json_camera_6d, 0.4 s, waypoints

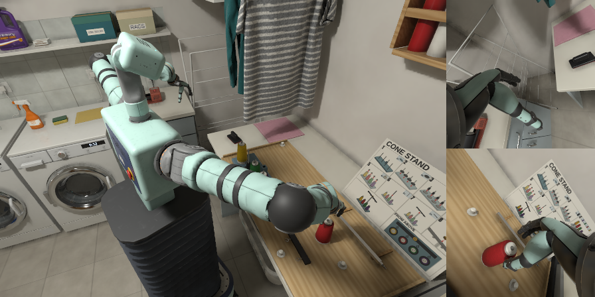R 373 241 844, 6 80 60, 88 -33 35, 60, tips 13 3 105, 20 76 106, 5 76 106. L -211 -286 1347, 6 80 60, -54 53 -65, 81, tips 13 10 103, 18 -89 104, 3 -90 105. Base. Camera 861, -6 -80 -60
{"right": {"position": [0.373, 0.241, 0.844], "rotation": [-0.476, -0.510, 0.717, 0.878, -0.327, 0.350], "gripper": 0.060, "thumb": [0.013, 0.003, 0.105], "index": [0.020, 0.076, 0.106], "middle": [0.005, 0.076, 0.106]}, "left": {"position": [-0.211, -0.286, 1.347], "rotation": [0.838, 0.289, -0.463, -0.543, 0.530, -0.652], "gripper": 0.081, "thumb": [0.013, 0.010, 0.103], "index": [0.018, -0.089, 0.104], "middle": [0.003, -0.090, 0.105]}, "base": [0.000, 0.000, 0.000]}

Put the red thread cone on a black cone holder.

{"right": {"position": [0.377, 0.275, 0.868], "rotation": [-0.476, -0.510, 0.717, 0.878, -0.328, 0.349], "gripper": 0.061, "thumb": [0.013, 0.003, 0.105], "index": [0.020, 0.077, 0.106], "middle": [0.005, 0.077, 0.106]}, "left": {"position": [-0.210, -0.286, 1.347], "rotation": [0.838, 0.288, -0.464, -0.543, 0.529, -0.652], "gripper": 0.081, "thumb": [0.013, 0.010, 0.103], "index": [0.018, -0.089, 0.104], "middle": [0.003, -0.089, 0.105]}, "base": [0.000, 0.000, 0.000]}
